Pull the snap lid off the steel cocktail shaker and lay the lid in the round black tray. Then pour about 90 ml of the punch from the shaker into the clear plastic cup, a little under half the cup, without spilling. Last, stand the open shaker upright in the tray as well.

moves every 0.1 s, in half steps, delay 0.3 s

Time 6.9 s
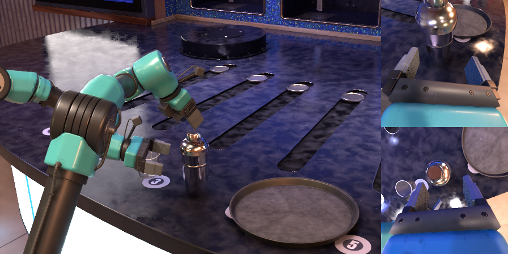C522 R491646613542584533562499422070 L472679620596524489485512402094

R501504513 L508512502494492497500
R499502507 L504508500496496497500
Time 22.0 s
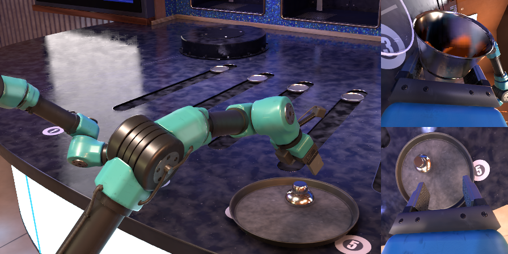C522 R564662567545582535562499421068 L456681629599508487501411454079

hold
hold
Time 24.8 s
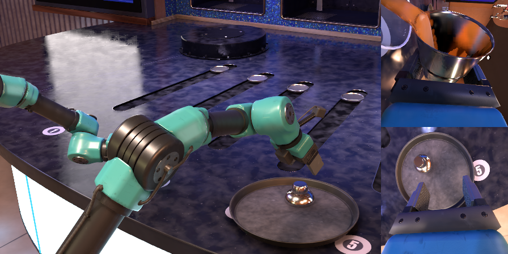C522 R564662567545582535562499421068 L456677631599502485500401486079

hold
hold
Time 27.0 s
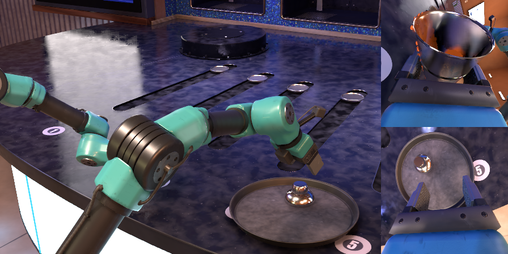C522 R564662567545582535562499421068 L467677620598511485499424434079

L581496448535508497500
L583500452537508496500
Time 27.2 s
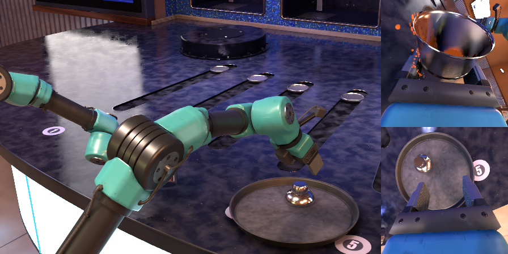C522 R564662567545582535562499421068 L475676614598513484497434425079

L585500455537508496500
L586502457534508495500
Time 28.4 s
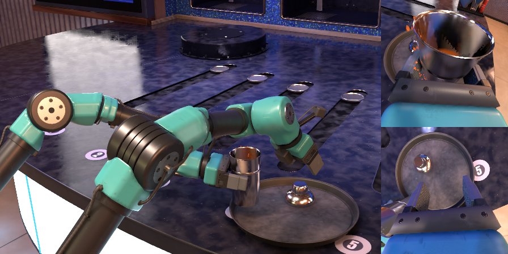C522 R564661567546582535562499421068 L532677585596518477477500403079

L515532494499502498500
L503528501
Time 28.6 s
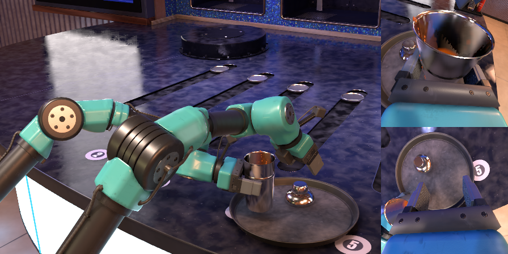C522 R564662567546582535562499421068 L540679580595518474474500403079

L500522500
hold
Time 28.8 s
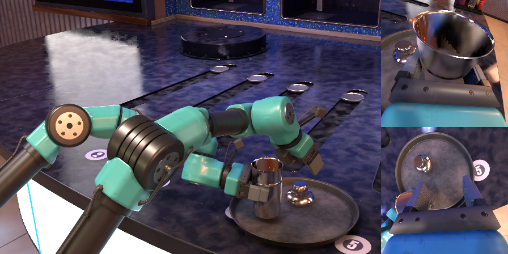C522 R564662567545582535562499421068 L543683579595518474473500404079

hold
hold
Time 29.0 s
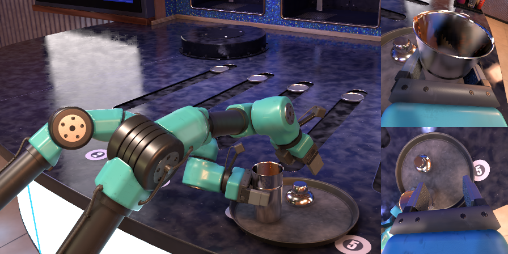C522 R564662567545582535562499421068 L544686579595517473473499404079

L500500500500500500515
hold
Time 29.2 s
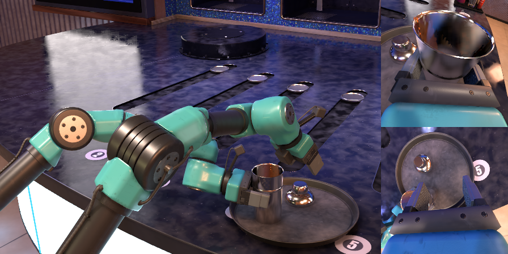C522 R564662567545582535562499421068 L543687579595517473473499404079

hold
hold
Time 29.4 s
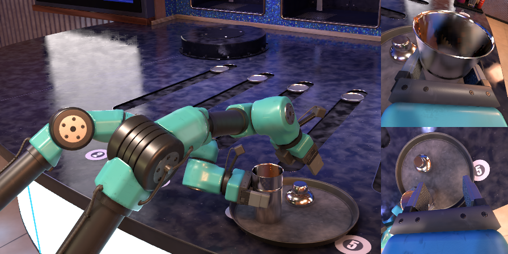C522 R564662567545582535562499421068 L543687579595517473473499404081

L498500501
L492500502
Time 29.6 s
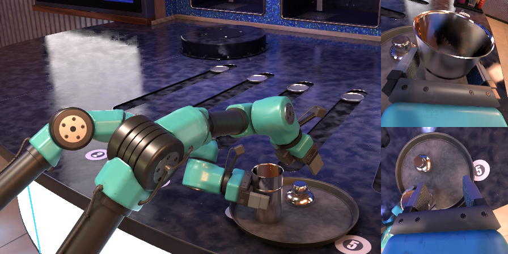C522 R564662567545582535562499421068 L543687579595517473473499404094

L484498504
L470496508
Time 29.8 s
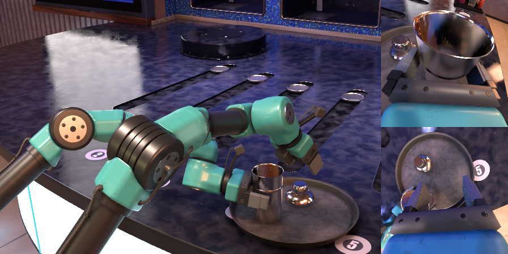C522 R564662567545582535562499421068 L543687579595517473473499404094

L457494510
L442486516
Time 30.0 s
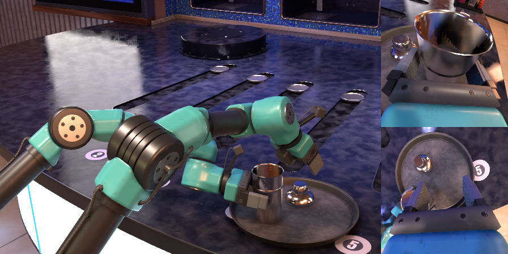C522 R564662567545582535562499421068 L542687579595517473473500404094

L433478519
L435458520
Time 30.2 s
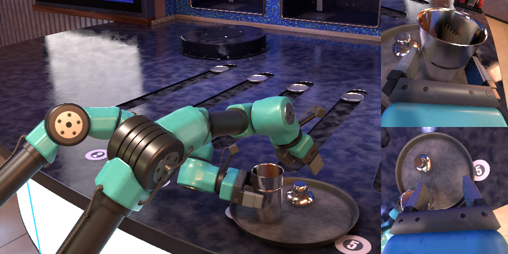C522 R564662567545582535562499421068 L538686580595517473473499404094

L445444517
L459444513
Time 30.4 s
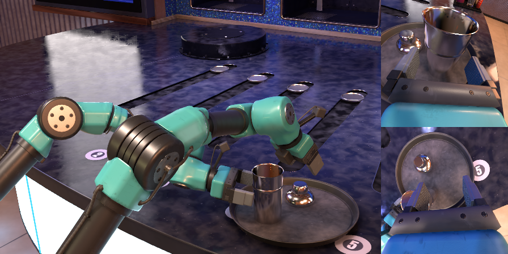C522 R564662567545582535562499421068 L532684582595517474473500404094

L474454510
L485468506
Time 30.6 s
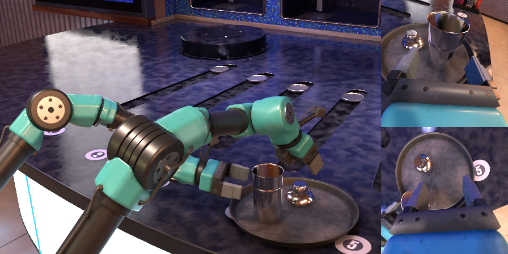C522 R564662567545582535562499422068 L525679584595517474473499404094

L490480503
hold
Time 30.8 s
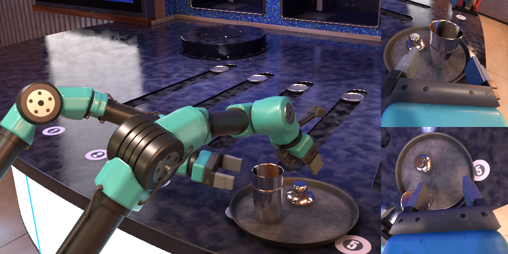C522 R564662567545582535562499421068 L521673585595517473473499404094

L498498501
hold
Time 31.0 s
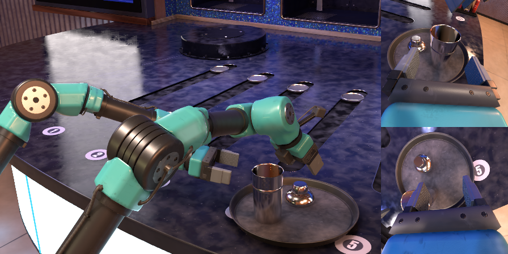C522 R564661567545582535562499421068 L520670585595517473473499404094

hold
hold
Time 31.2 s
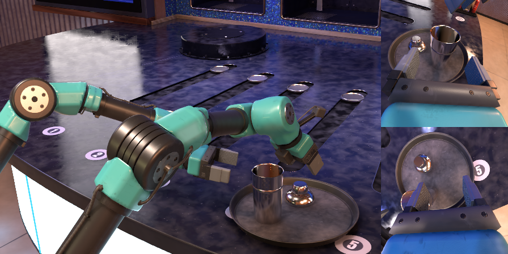C522 R564662567545582535562499421068 L519670585595518473473499404094

hold
hold
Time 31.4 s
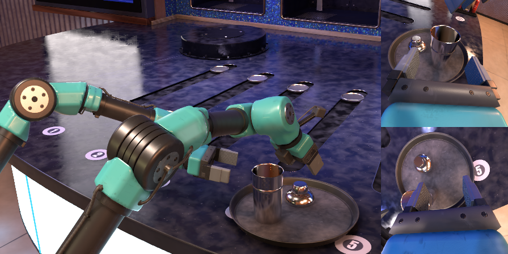C522 R564662567545582535562499421068 L519670586595518473473499404094

hold
hold
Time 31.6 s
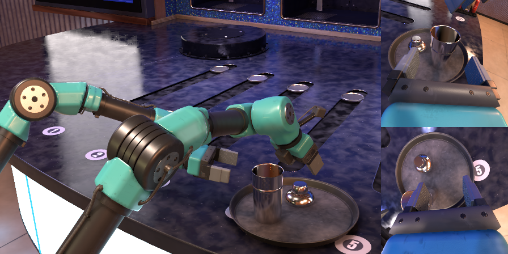C522 R564662567545582535562499421068 L519670586595517473473499404094

hold
hold
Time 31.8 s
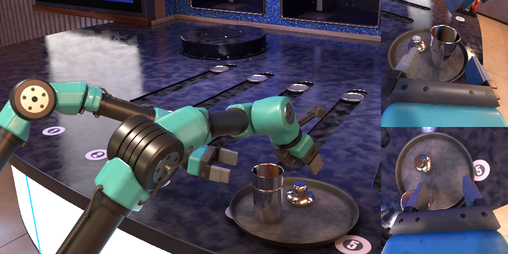C522 R564662567545582535562499421068 L519670586595517473473499404094

hold
hold
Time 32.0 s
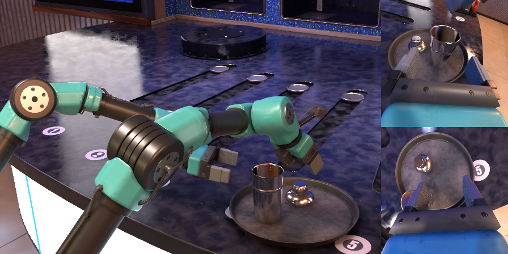C522 R564662567545582535562499421068 L519670586595517473473499404094

hold
hold
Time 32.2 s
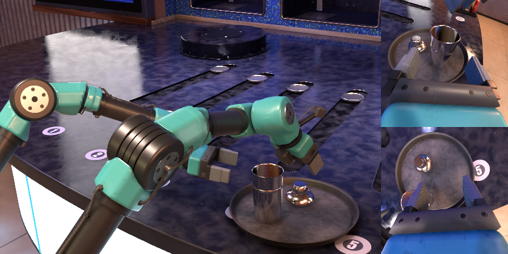C522 R564662567545582535562499421068 L519670586595517473473499404094

hold
hold
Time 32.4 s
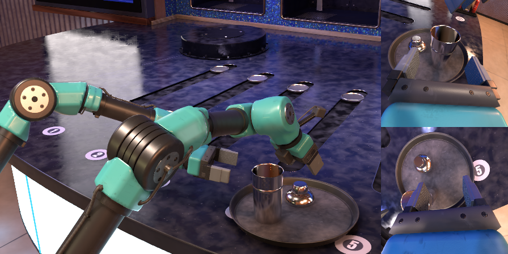C522 R564662567545582535562499421068 L519670586595517473473499404094

hold
hold
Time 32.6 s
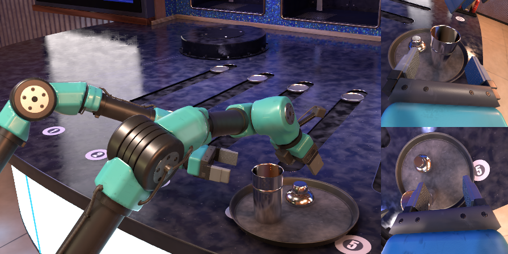C522 R564662567545582535562499421068 L519670586595517473473499404094

done
